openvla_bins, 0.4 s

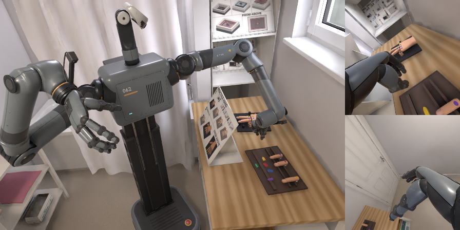R -150 24 600, 85 33 41, 5 72 -69, 96, tips 17 -13 122, 29 106 123, 6 107 125, -18 107 121. L 484 110 1260, 19 80 56, 3 57 -82, 21, tips 17 -28 123, 25 -65 125, 6 -66 124, -13 -40 67. Base. Camera 953, -11 -82 -56

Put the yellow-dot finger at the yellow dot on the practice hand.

128 128 128 128 128 128 255 128 128 128 128 128 128 128 128 128 128 128 128 138 154 87 128 126 130 56 128 128 128 128 128 128 128 128 128 128 128 128 128 128 128
